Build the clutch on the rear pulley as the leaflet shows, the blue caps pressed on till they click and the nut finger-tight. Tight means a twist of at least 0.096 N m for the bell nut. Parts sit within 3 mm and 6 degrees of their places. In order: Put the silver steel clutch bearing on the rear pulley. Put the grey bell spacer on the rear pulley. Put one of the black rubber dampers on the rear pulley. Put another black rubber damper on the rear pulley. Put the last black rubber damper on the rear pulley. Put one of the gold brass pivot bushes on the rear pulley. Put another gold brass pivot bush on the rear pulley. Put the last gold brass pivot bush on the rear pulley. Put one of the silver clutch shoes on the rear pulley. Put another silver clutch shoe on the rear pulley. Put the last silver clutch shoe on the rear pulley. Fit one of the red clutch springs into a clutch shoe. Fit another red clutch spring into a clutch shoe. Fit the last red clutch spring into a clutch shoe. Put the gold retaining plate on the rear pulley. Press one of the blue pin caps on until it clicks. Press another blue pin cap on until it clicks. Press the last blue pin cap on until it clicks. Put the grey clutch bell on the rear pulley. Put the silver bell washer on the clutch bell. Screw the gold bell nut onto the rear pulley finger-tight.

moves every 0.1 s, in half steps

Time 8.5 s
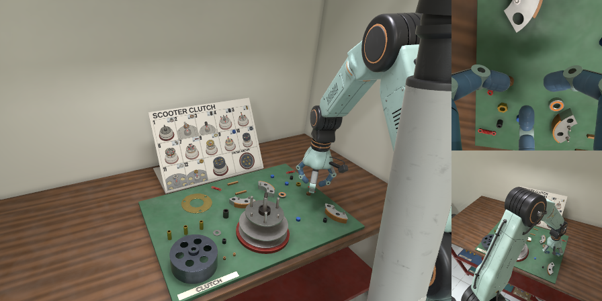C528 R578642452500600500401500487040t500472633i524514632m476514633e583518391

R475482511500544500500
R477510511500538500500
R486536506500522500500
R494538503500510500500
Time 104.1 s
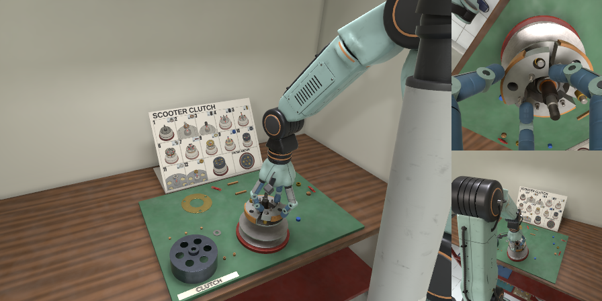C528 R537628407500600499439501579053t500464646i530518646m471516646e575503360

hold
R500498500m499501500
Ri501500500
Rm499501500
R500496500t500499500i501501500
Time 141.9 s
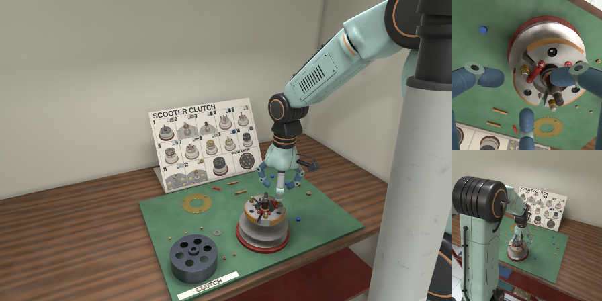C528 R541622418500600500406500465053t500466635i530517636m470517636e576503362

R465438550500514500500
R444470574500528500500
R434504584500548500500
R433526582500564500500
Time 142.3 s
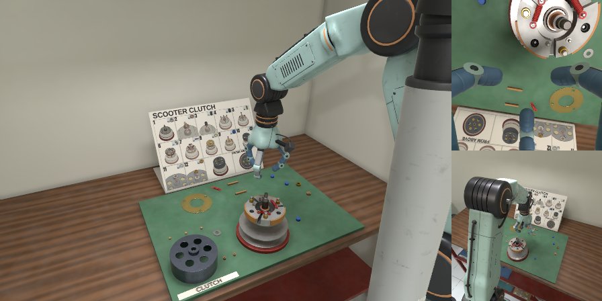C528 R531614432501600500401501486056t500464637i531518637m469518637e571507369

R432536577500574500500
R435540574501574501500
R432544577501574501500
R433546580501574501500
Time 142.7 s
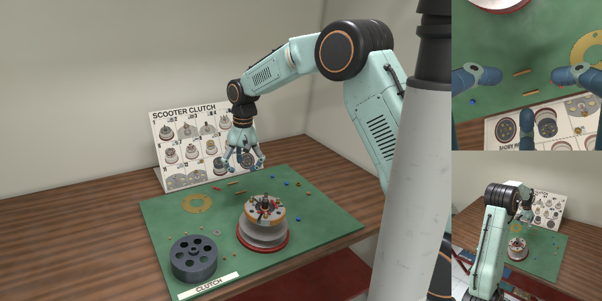C528 R514624451501600499412501547056t500464637i531518637m469518637e559521385

R434550578501576501500
R437554575503572503500
R445558567503552503500
R455564557501532501500
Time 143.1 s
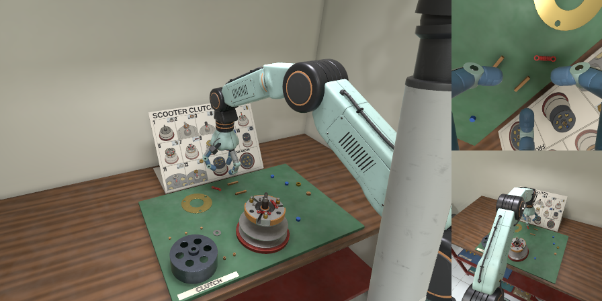C528 R501635466500600499441501581056t500464637i531518637m469518637e549541398

R466564543503514500500
R478560528
R487546516
R497530506501500501500
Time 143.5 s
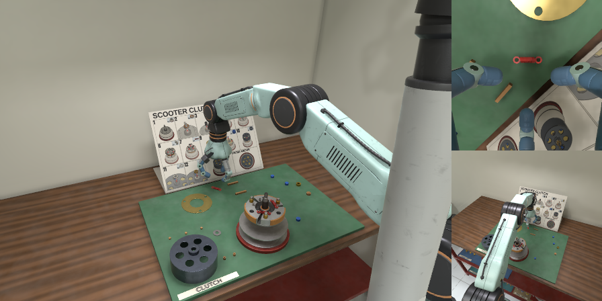C528 R497646471501600500444501583056t500464637i531518637m469518637e544556404

R500516500
hold
R500500500
hold
R500504500
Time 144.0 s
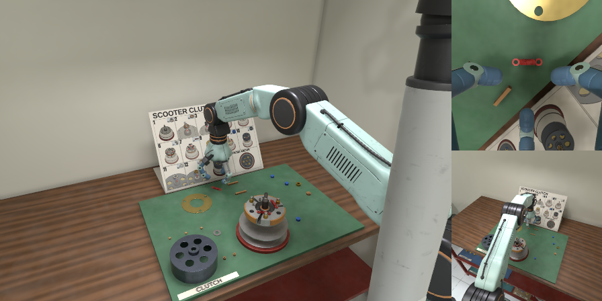C528 R497648471500600500444500583056t500464637i531518637m469518637e544556404

R500518500
R501536501
R503542500
R503538500
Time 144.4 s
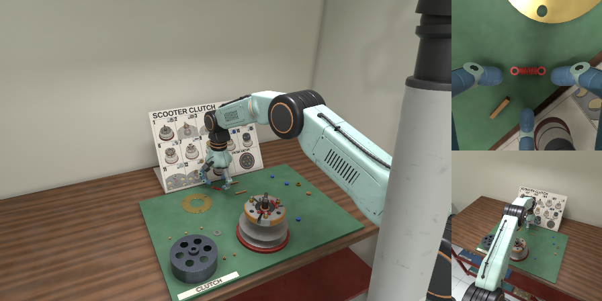C528 R498655471500600500444500583056t500464637i531518637m469518637e544559405

R500524500
R497510500
hold
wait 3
Rt500502498i498499498m502499498
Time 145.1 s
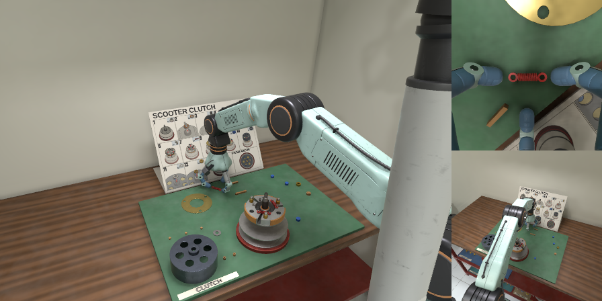C528 R497657471500600500444500583056t500464637i531518637m469518637e543561406

R500502500t500504498i497498499m503498499
R500504500t500503497i497498496m503498497
R500506500t500502500i498499500m502499500
R500506500t500503499i496498499m504498499
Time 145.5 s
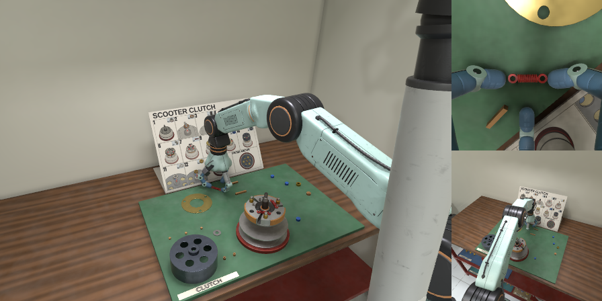C528 R497658471500600500444500583049t500467634i528516634m472516635e543562406

Rm504498499
hold
Rt500501499i497498499
Rt500503497i496497496m502498496
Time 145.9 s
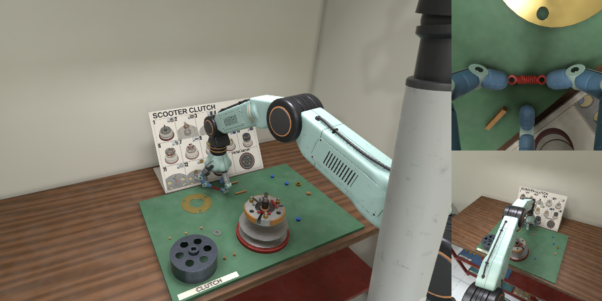C528 R497658471500600500444500583043t500470634i527515635m476514634e543562406

R500502500
Rt500504498i496497497m503498497
Rt500505499i496497499m504498499
hold
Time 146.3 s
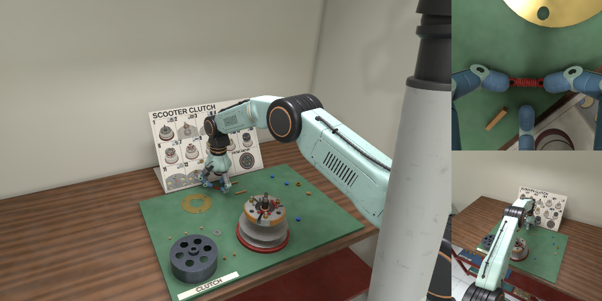C528 R497658471500600500444500583038t500472632i524514631m478512630e543562406

hold
R499502501
hold
hold
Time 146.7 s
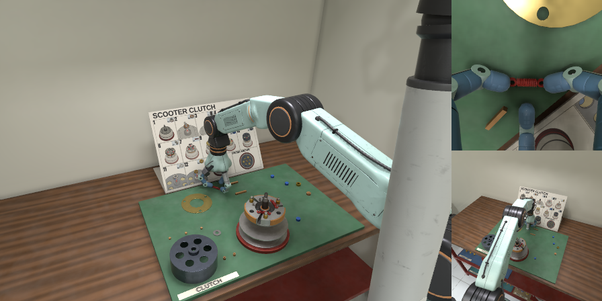C528 R497658471500600500444500583035t500472632i523514632m481511630e543562406

R500498500
R500492500
R500486500
R501480499
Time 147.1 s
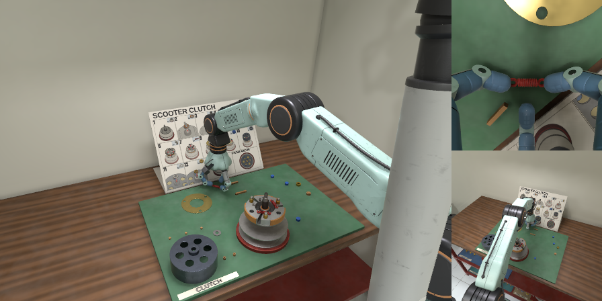C528 R497656471500600500444500583035t500473632i523515633m481511630e543561406

R500476500
R499474501i498496499m499501501
R499482501t500502499i499497499m498501501
hold
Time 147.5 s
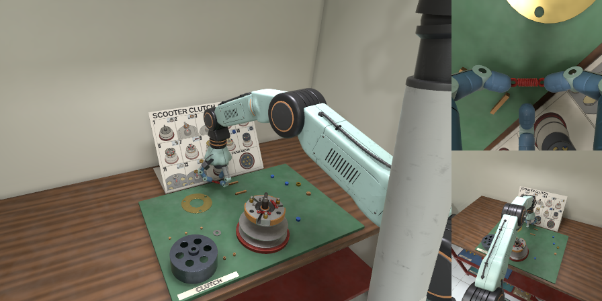C528 R497652471500600500444500583036t500473632i524515633m480512631e544558405

hold
R503476494
R507452484500498500500
R520436460500490500500
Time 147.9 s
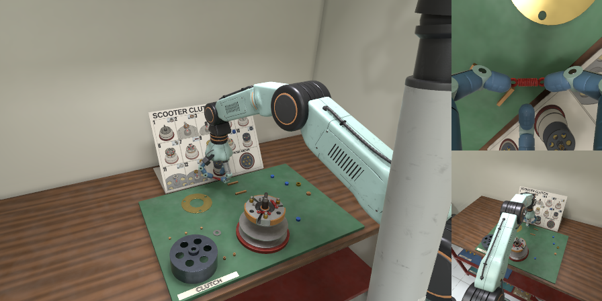C528 R498645469500600500443500582036t500473632i524515633m479512631e545554403

R532434436500478500500
R541442422500452500500
R545452415499426499500
R546460411499416499500
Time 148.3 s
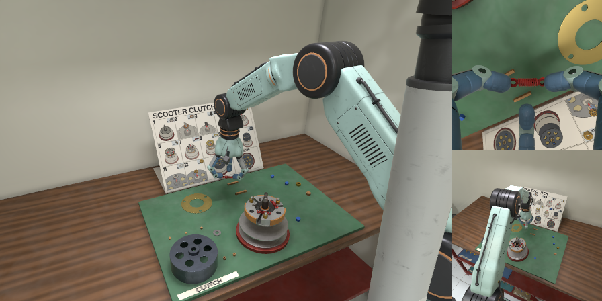C528 R506634454500600501419499559036t500473632i524515633m479512631e552531392

R548462406499412499500i497496498m501500500
R552464408497414497500t500502499
R552466411497416497500t500504499i495495498m503499500
R545474421499424499500
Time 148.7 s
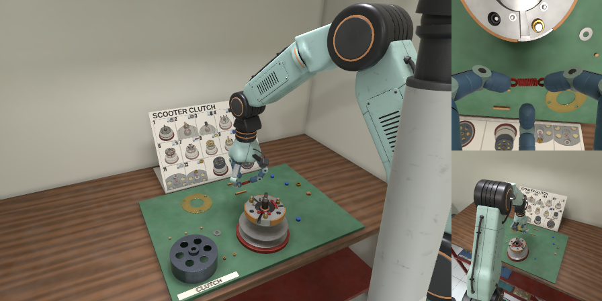C528 R519625432500600501400500490035t500473632i524514633m481512631e562514377

R535484431499436499500
R529502445497462497500i496496498m500499500
R524516459t500503499i498497498m498500500
R514522477t500502499i498497499m497501501
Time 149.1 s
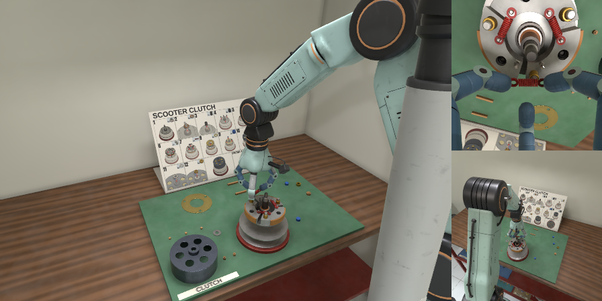C528 R525627421500600500405500468034t500474633i523515633m481511631e567508369

R506522489i499497499
R500514497t500501499
Ri499498499m499501501
hold
Rm499501500
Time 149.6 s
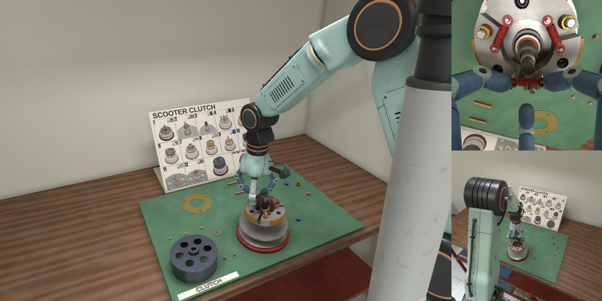C528 R525629420501600500405501468036t500474632i524514633m479512632e566509370

R500502500t500501500m499501500
R503506500499500501500
R503512500499502501500t500502500i498498499m501500500
R500512503t500502499i497497498m502499499
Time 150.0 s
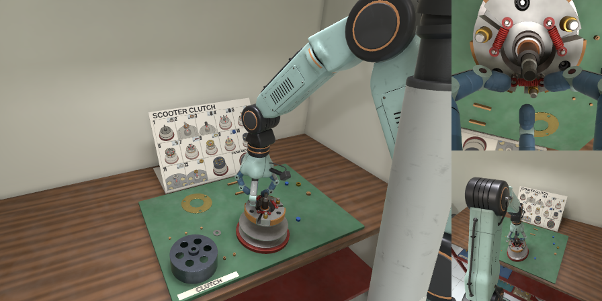C528 R525631420500600499405500469037t500474633i524514633m478513632e566509371

R497512503
R497512500
R499510499
hold
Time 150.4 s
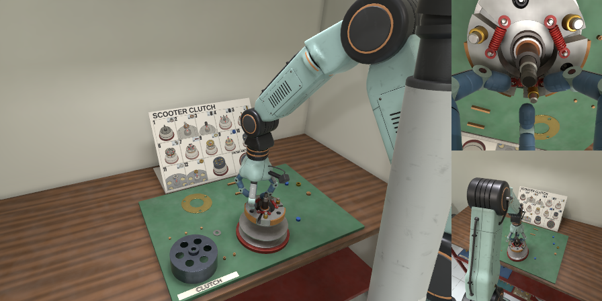C528 R525633420500600499405500469036t500473633i524514633m480512631e565510372

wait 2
Rt500501499i499499499
Rt500501500i499500500
Rt500498500i502501500m498501500
Rt500495500i504502500m496502500
Rt500494501i506503502m493504501
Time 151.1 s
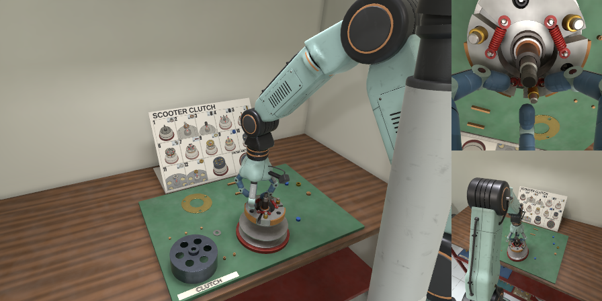C528 R525633420500600499405500469039t500471633i525515633m479513631e565510372

Ri504502501
Ri502500500m496502501
Rm498501501
Rt500498502i502501502m496502504
R500498500
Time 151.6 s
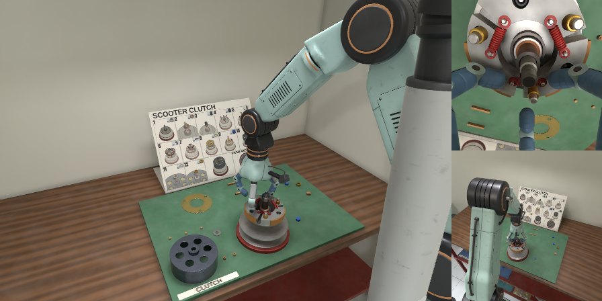C528 R525633420500600499405500469049t500467634i529516634m472516633e565510372

hold
hold
hold
R496476501
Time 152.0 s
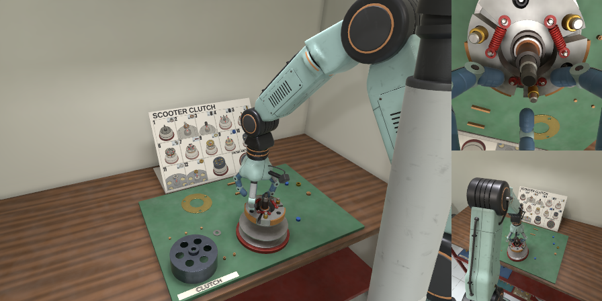C528 R525632420500600499405500469054t500466636i531518636m470518636e565510372

R486452509t500503499i495497497m504497497
R458450520t500505497
R427464534t500503498i499499500m501500500
R408488541t500502498i499499500m501500500
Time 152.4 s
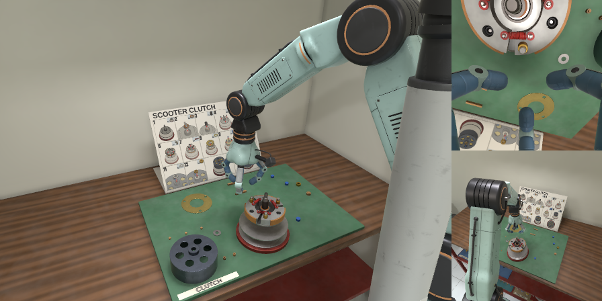C528 R513623426500600499405500469046t500470633i527516634m472516634e563511372

R401506543i499499499m502499499
R398516543501498501500t500498501m502499498
R400520544t500500501i496498497m504498497
R404524546t500499500i498499499m502499499
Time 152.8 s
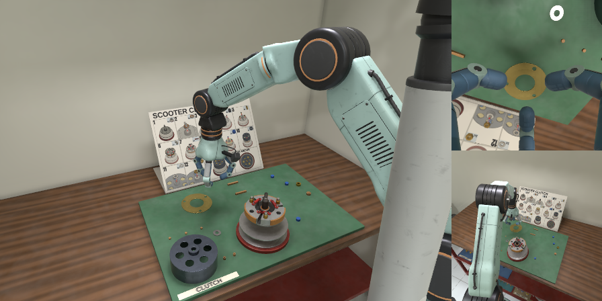C528 R491626435501600499405500468042t500469634i525514632m475514632e549523381

R407528546t500502499i496498498m504498498
R414536541t500499499i500500501m500499500
R424546534t500502499i497499499m503498499
R442554524t500501500i503502501m497501501
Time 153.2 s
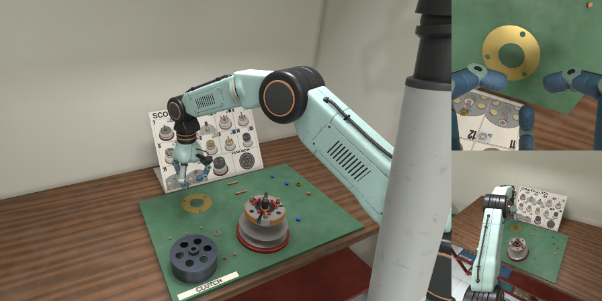C528 R473635443501600499405500468039t500470632i523513632m477513631e536542388

R462556516
R483546506
R496532501
R500514500
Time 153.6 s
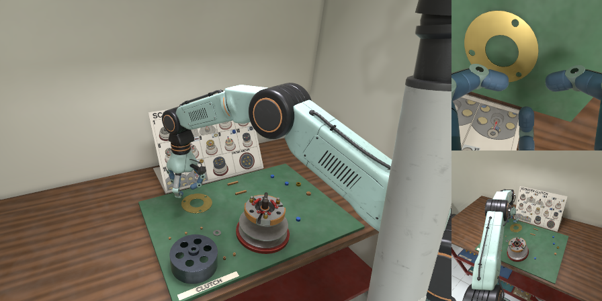C528 R470643445500600500405500468043t500471633i526515632m474514632e531552391

R500506500
hold
hold
R508506491500468500500
R515512482500436500500
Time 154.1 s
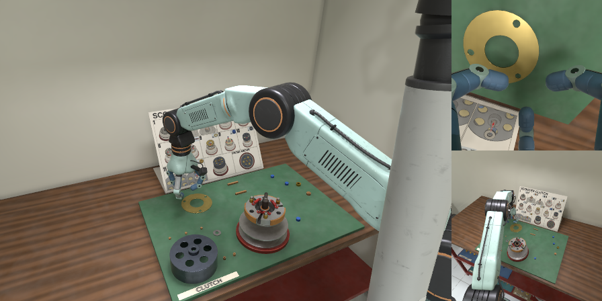C528 R470644444500600500409500458043t500471633i526515632m474514632e531551391

R515514479500426500500
R511516480500428500500
R508526486500452500500
R506536491500474500500
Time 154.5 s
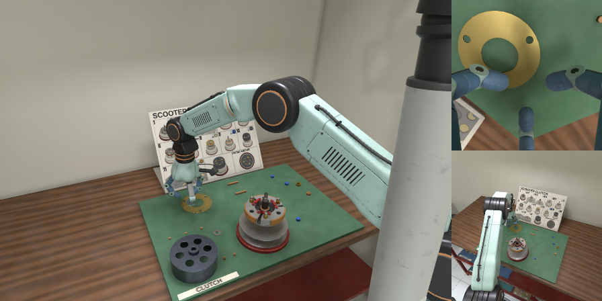C528 R473649440500600500439500421043t500471633i526515632m474514632e532548389

R501544496
R499546499
R500536500
R501520501
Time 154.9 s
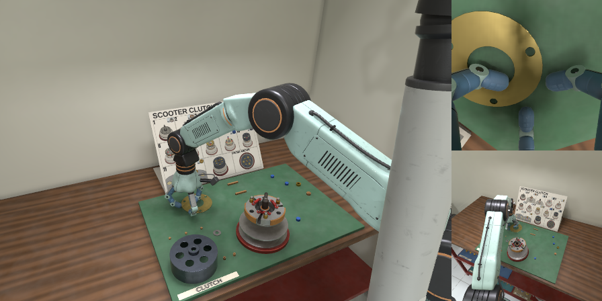C528 R473657439500600500443500418043t500471633i526515632m474514632e531552391

R503512500
R501508499t500506500i496498501m504498501
R501506499
hold
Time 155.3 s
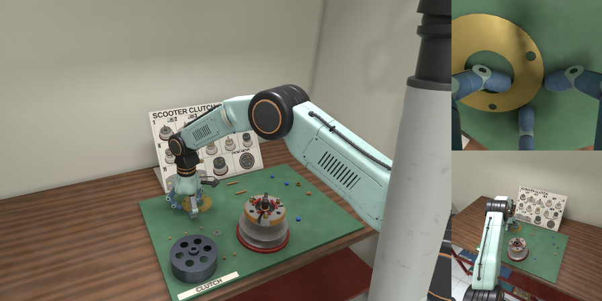C528 R474659439500600500443500418038t500475633i525514633m476513633e531553391

Rt500503500i496497500m505498500
Rt500498500i495497500m505498500
Rm501500500
Rt500500499i498499499m502499499
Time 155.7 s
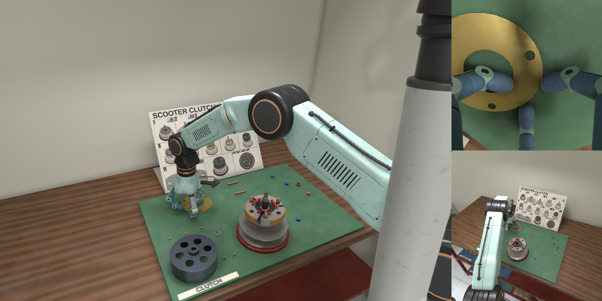C528 R473659439500600500443500418034t500475633i521512633m478512633e531553391

Rt500504498i494497497m506497497
R501502501t500508496i490494494m511494494
R501496501t500509496i489493493m512493493
R501490501m510492494
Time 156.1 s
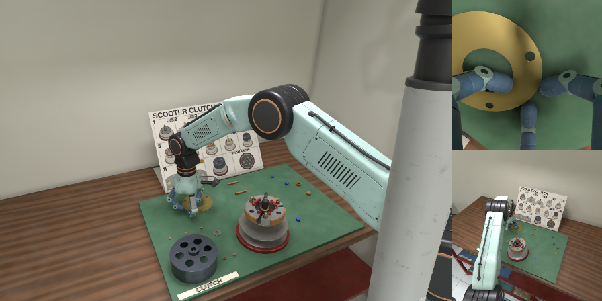C528 R474659440500600500443500418030t500475633i517513631m482513631e531552391

R500488500i493492495m507492495
R500488500m504492496
R499488499t500513493i495490496m507494496
R499484499
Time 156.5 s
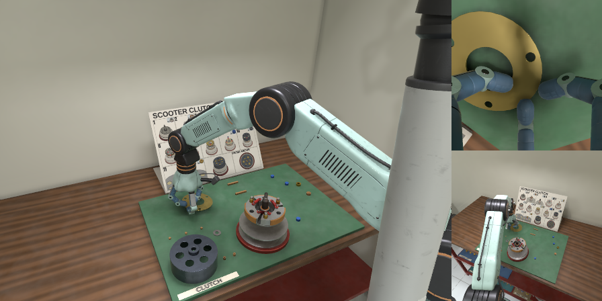C528 R474656439500600500443500418022t500476634i515514630m489505626e531551390

R500478500t500513493i495488497
R501472501
R503470500i495487495m500500501
R503480500
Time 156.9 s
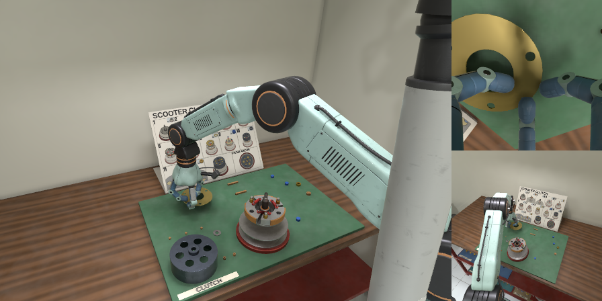C528 R474650439500600500443500418020t500477634i516514632m492505626e533548389

Ri494485493
hold
hold
R504474499
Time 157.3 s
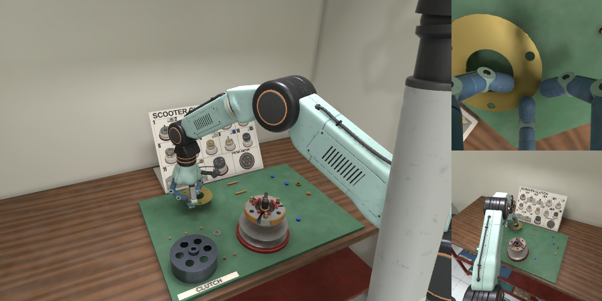C528 R474649439500600500443500418020t500477634i516514632m492505627e533547389

R510448496t500512492i495485494
R521436487
R531434480
R542436472
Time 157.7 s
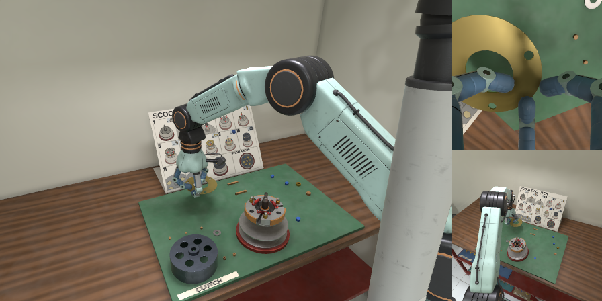C528 R479635436499600500443500418021t500477634i517514633m492505627e538537386

R551444466
R555452462500498497500
R558460462
R561464459i495485493
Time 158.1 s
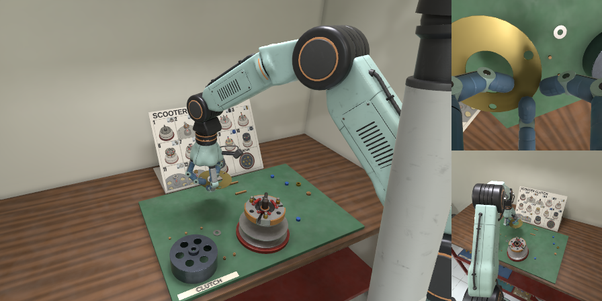C528 R492625428500600500443500418021t500477634i517514633m492505627e548523378

R565464457
R565464457
R563466456
R561466456
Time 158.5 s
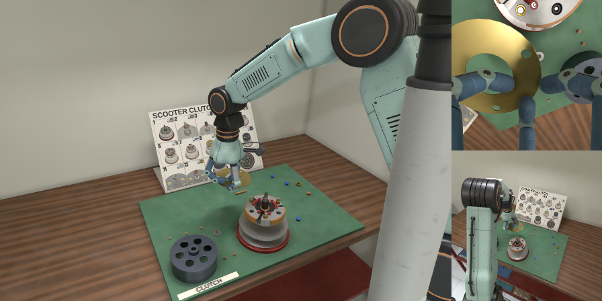C528 R506618418500600501443500418021t500477634i519513634m492505627e560511369

R561466459
R561470462
R559478463
R549494467
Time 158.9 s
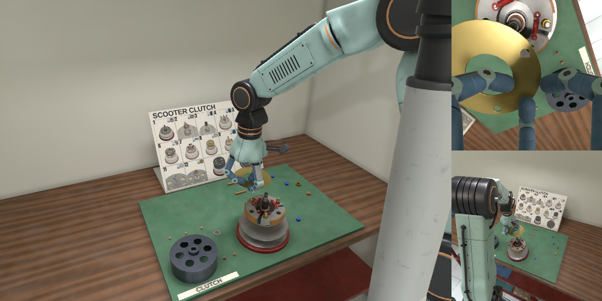C528 R519612409500600500443500418022t500477634i520513634m492505627e571503360

R538508473
R523520483
R508524491500498500500
R500518497
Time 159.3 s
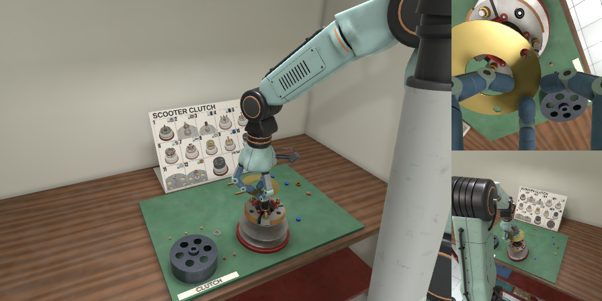C528 R523617406500600500444500417022t500477634i520512634m492505627e574502357

hold
hold
hold
R503506500500500494500
R504514501499500490500
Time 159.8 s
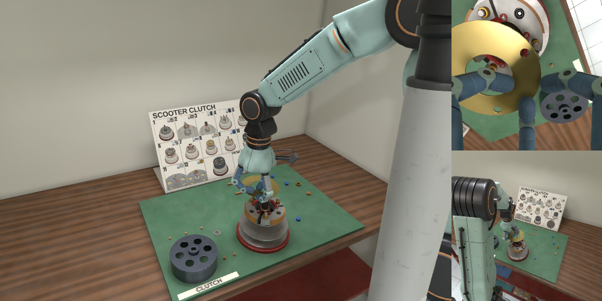C528 R524617406502600500444501417022t500477634i520512634m492505627e573503358

R504518501499500490500
R504520501497500492500
R503524500
R503526500
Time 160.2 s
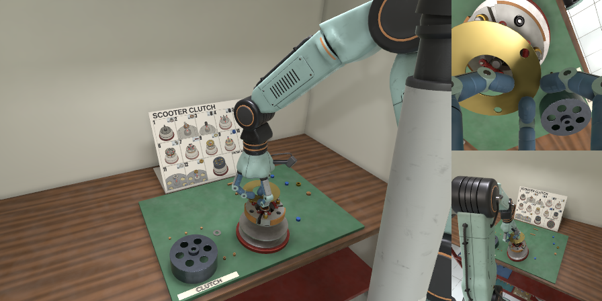C528 R524622406507600498444503417022t500477634i520512634m492505627e569505361

R503524500
R503520500
R501518499t500505499i489499495m503498499
R503514497t500502502i491502498m504497499
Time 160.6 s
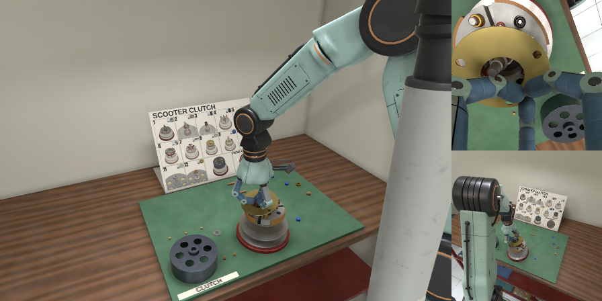C528 R524627406508600498444503417005t500489626i511500627m492505627e567506363

R503512497t500502502m504497499
R503510497t500502501i496500500
R503508497t500496502i501503501m498501501
Rt500487504i510509504m488507504
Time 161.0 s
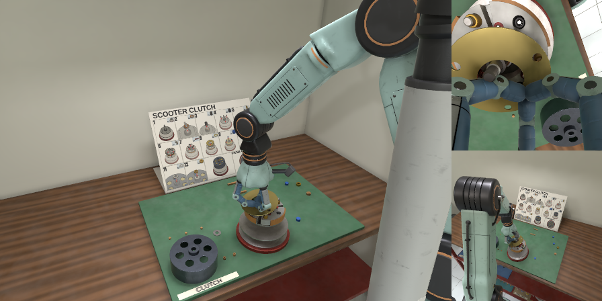C528 R525628406508600499445503417001t500490628i508502627m493504628e566506364

Rt500481505i517512505m482510505
Rt500481504i516510504m484510504
Rt500482504m490506502
Rt500487503
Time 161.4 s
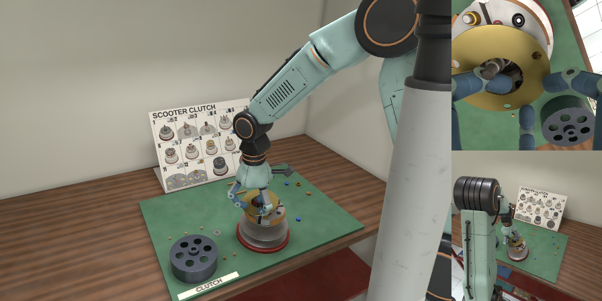C528 R524628406508600499445503417036t500475631i523513632m477513632e566506364

Rt500490502
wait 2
Rt500497501
Rt500498502
Rt500499502
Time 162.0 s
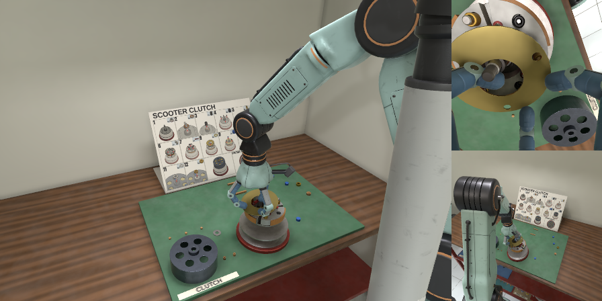C528 R524628406507600499445503417045t500467633i525515632m475515633e566506364

R504496499t500500502
R504476499t500500501
R504448499t500501500
R506420503t500502500
